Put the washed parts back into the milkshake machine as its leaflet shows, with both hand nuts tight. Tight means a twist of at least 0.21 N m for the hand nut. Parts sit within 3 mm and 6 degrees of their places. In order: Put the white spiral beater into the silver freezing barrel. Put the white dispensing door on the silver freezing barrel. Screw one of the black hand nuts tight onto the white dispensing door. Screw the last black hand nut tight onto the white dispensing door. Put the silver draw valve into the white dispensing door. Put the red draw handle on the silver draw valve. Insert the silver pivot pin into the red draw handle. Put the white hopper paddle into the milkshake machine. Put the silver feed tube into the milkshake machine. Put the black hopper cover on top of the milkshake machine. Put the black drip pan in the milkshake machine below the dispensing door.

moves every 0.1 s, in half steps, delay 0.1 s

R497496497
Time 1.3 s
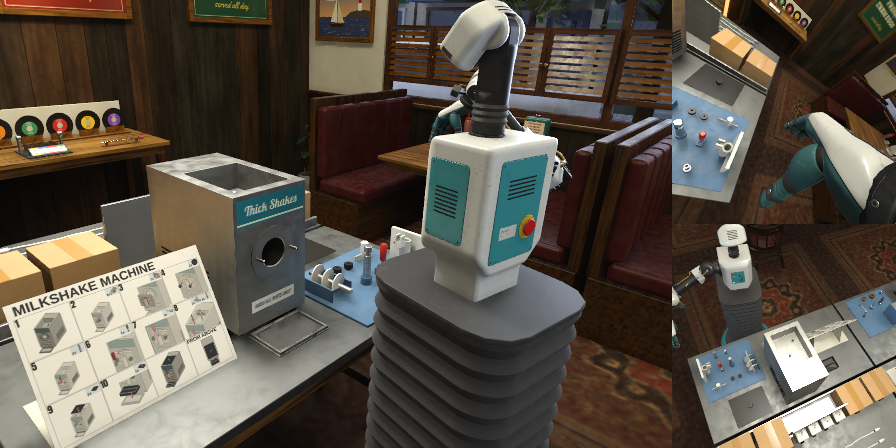C521 R591577630500600500441500581096t515488623i521606624m504606625r487607622l472604602e651585577

R502506507501504499500
R508522521501510499500
R518542540503516500500
R524556554506522500500
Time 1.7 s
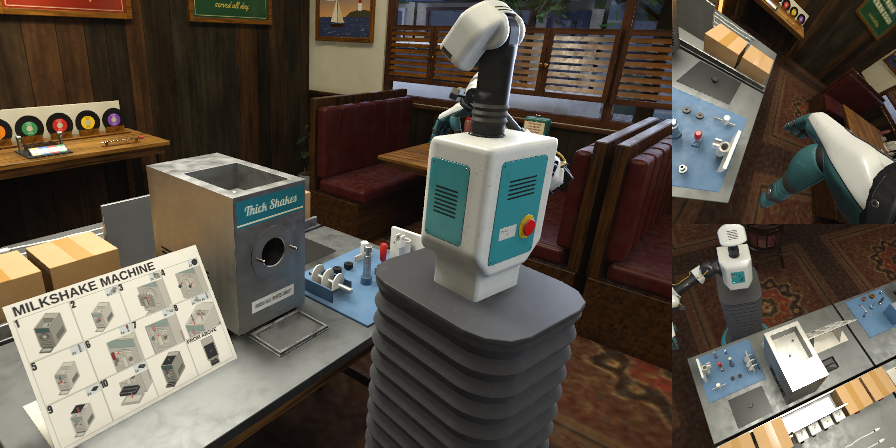C521 R593581634500600501446500584096t515488623i521606624m504606625r487607622l472604602e653586576

R530566562506524500500
R528574565507526501500
R529576566506528503500
R530578562509528502500
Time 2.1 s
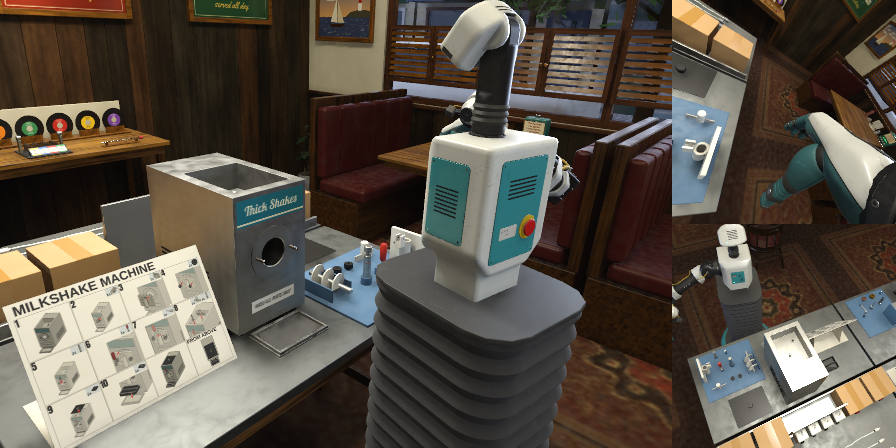C521 R599596647500600504461496592096t515488623i521606624m504606625r487607622l472604602e654592573

R534576558509526502500
R538572550509526502500
R538564542509524502500
R532556534509520502500
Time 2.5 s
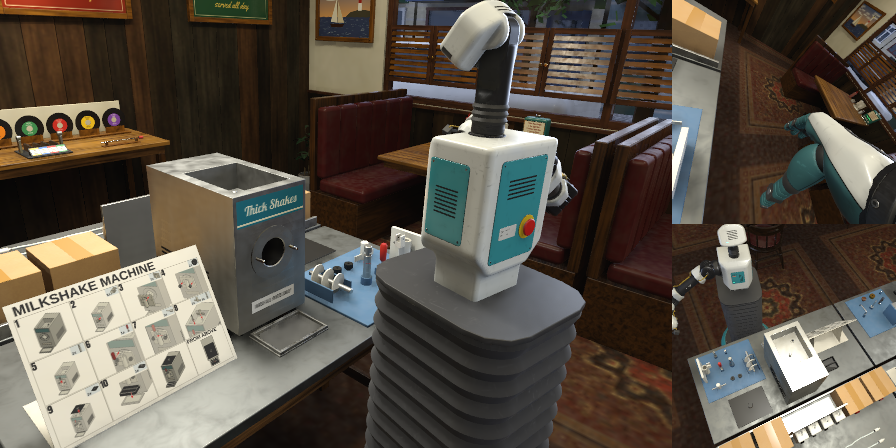C521 R607610658499600509478491597096t515488623i521606624m504606625r487607622l472604602e654599569

R521536521506512500500
R510516509503506500500
hold
hold
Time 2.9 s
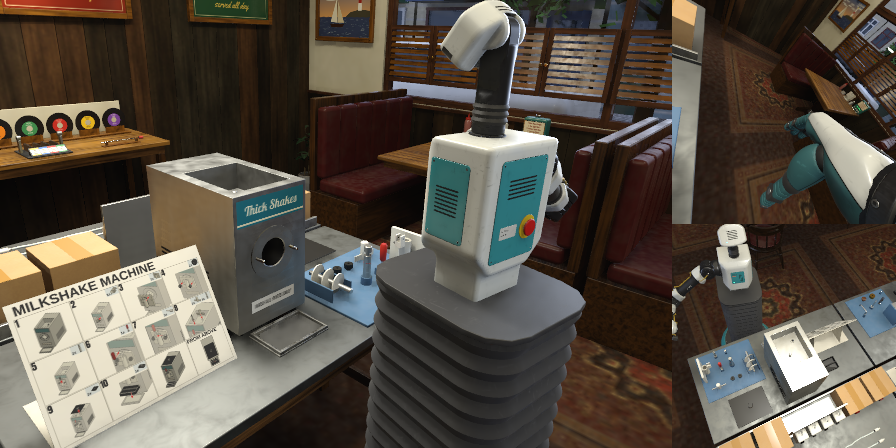C521 R610615662499599512483488598096t515488623i521606624m504606625r487607622l472604602e654601568

R497496497
hold
hold
Rr500498500
Ri501500500m501500500r500475500l501490505
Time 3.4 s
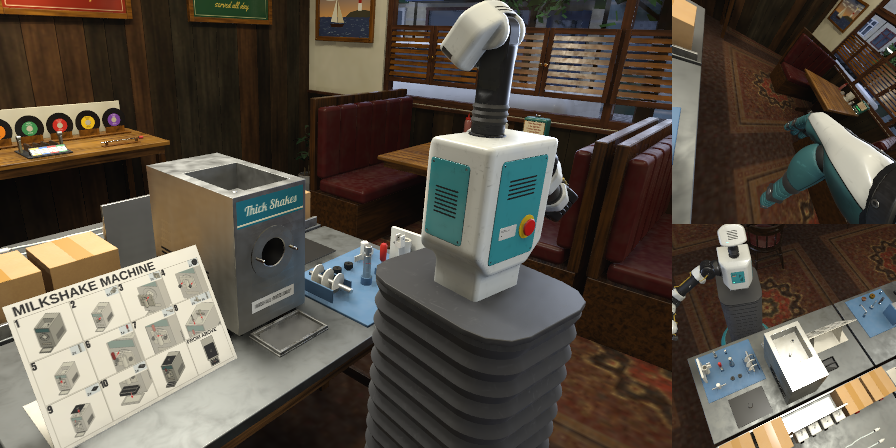C521 R610615662499599512483488598096t515488623i521606624m504606625r487606622l472604602e653601568

Ri502500500m502500500r501445484l504460505
Ri502500500r502442458l507438483
Rr502464447l506449456
Rr501489464l503477457
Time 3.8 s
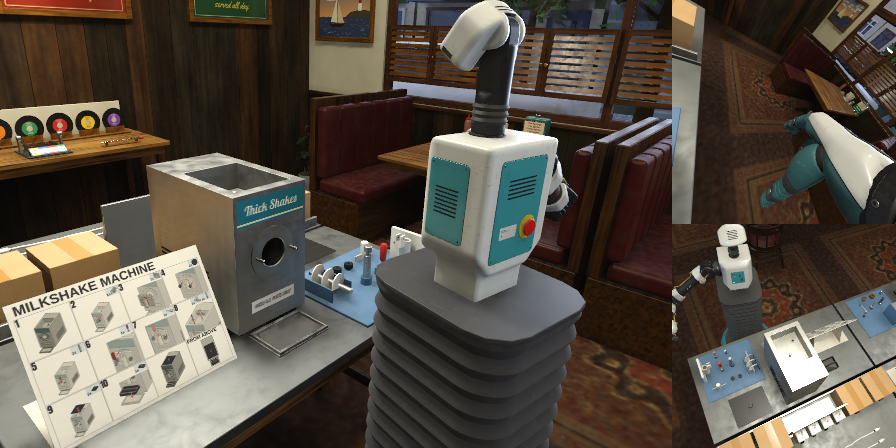C521 R610615662499599512483488598096t515488623i523606624m506606625r489541582l478541586e653601568

Rr501499486l500499478
Rr501500496l500501494
Rl501500498 B499500501
Rr500500499l501500498 B496501506
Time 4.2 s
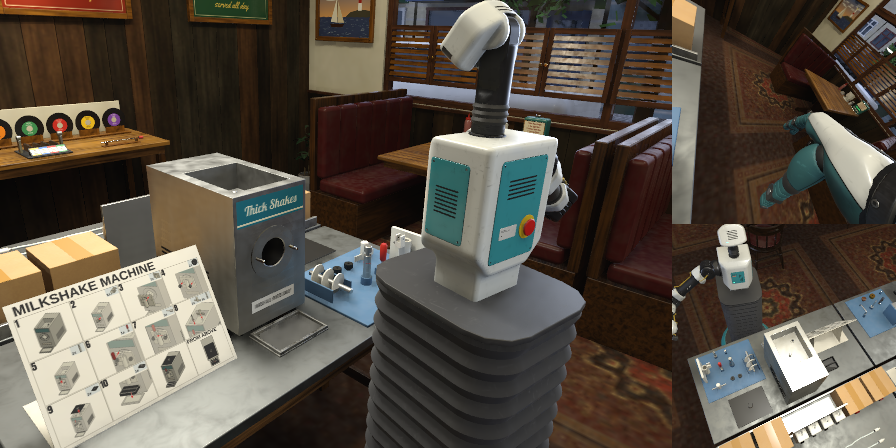C521 R610615662499599512483488598096t515488623i523606624m506606625r490541567l479538563e653601568

B490504516
Rl500500498 B482506527
B474508537
B467510547
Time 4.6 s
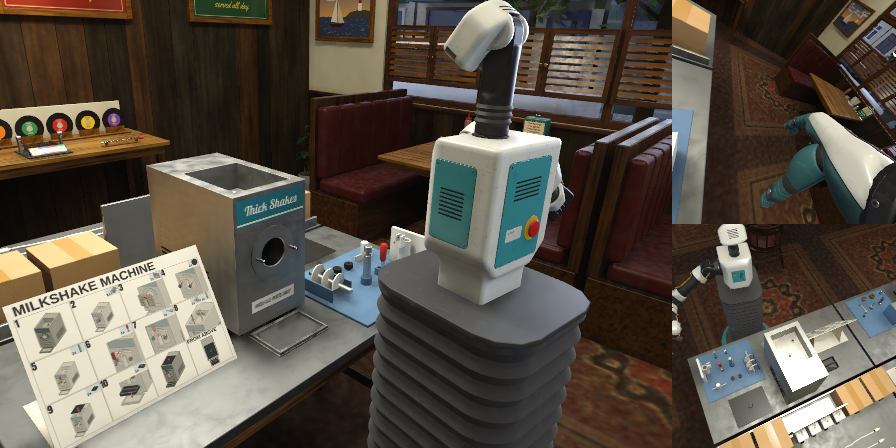C521 R599615658499599511476489596096t515488623i523606624m506606625r490540566l479539561e650600567

B461512557
Rl500501499 B456513564
B451514572
B448514576
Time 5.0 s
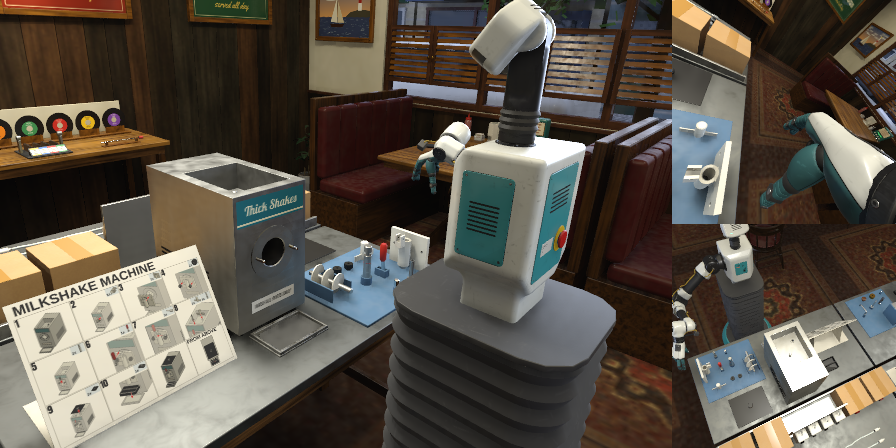C521 R574615642497599511459488591096t515488623i523606624m506606625r490540566l479539560e640600562

B444515582
B442515584
B443515583
B443515583
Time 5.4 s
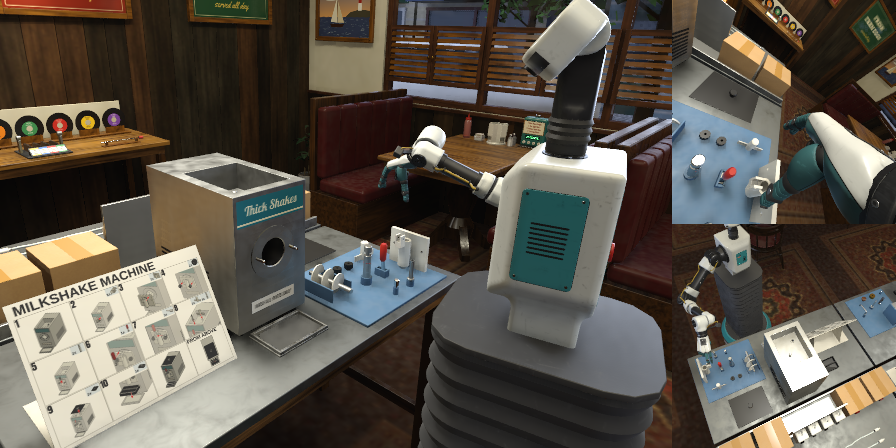C521 R546615615494599510439488578096t515488623i523606624m506606625r490540566l479539559e629601553

B444515581
B446515578
B450514573
B455513566
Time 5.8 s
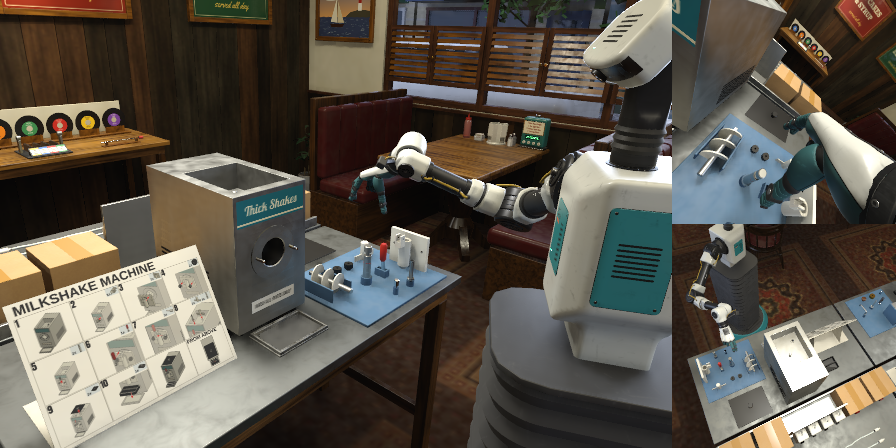C521 R526615584492599508423488563096t515488623i523606624m506606625r490540566l479539559e620601542

B461511557
B467510549
B474508539
B481506529
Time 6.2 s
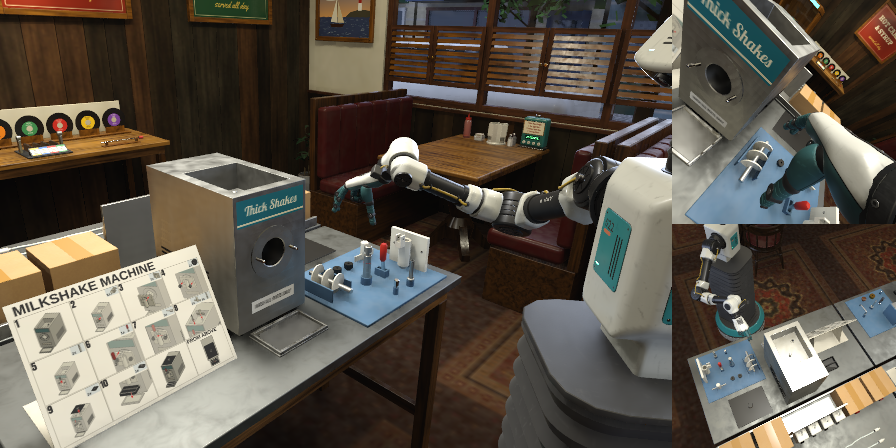C521 R517615563491599507415488551096t515488623i523606624m506606625r490540566l479539559e616601535

B488504518
hold
hold
hold
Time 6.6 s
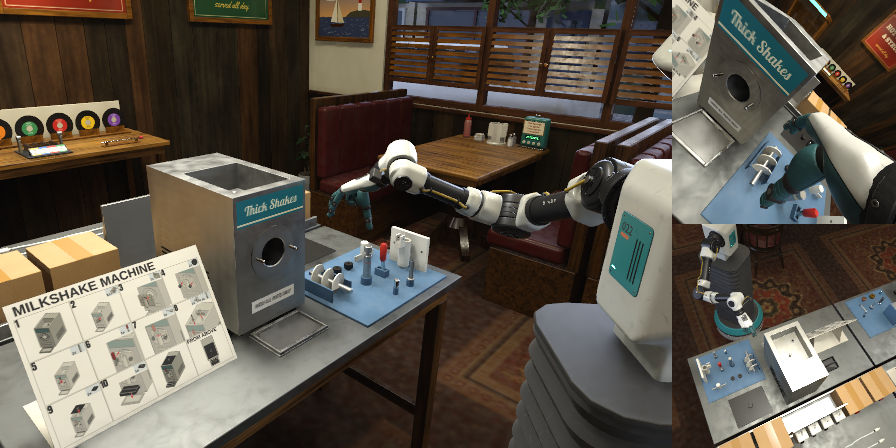C521 R515615558490599507413488548096t515488623i523606624m506606625r490540566l479539559e615601533

R498498498
hold
hold
R502496496
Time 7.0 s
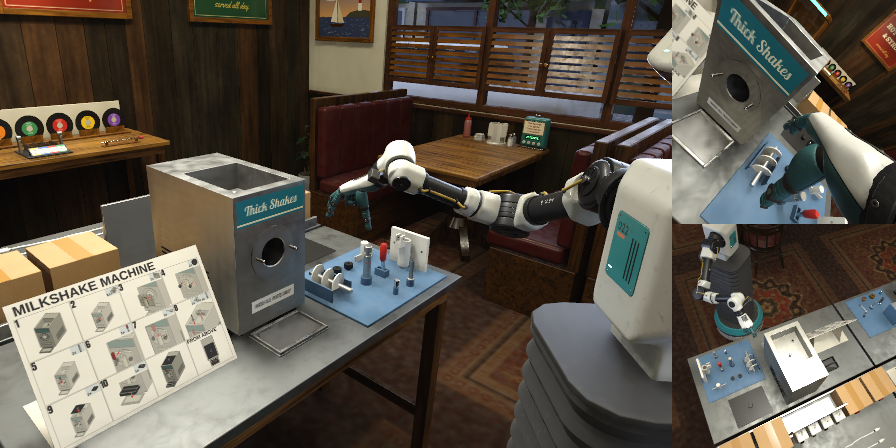C521 R515615558490599507413488548096t515488623i523606624m506606625r490540566l479539559e615601533

R500508498e502508502
R500526498e502524504
R500546498e504540506
R500554498e506546508
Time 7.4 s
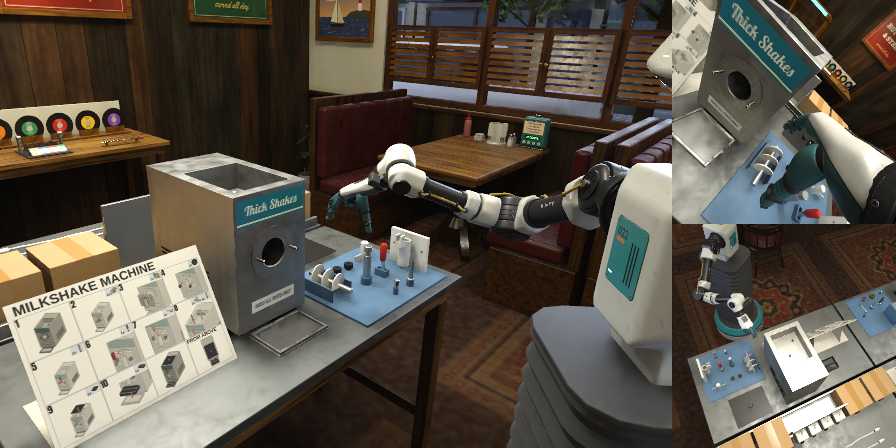C521 R515621558491599507413489548096t515488623i523606624m506606625r490540566l479539559e616605533

R500554498e508542508
R500548498e508536508
R502538498e507530510
R502522498e507518516
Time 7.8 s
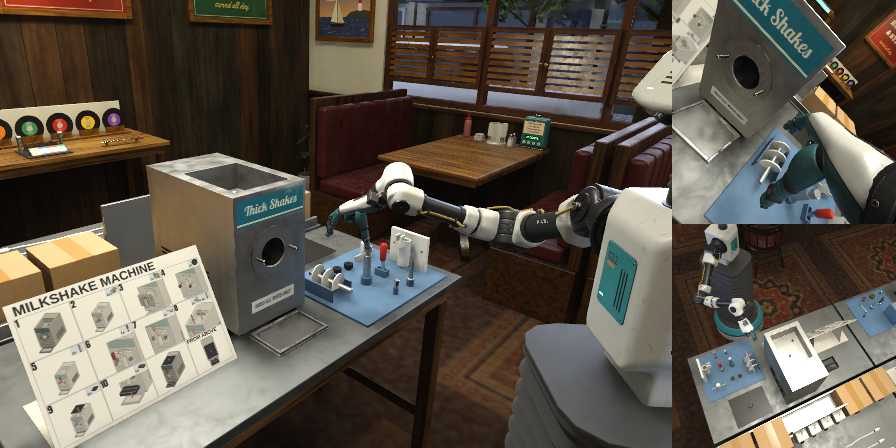C521 R515631558491599507413489548096t515488623i523606624m506606625r490540566l479539559e617613535

hold
hold
hold
hold
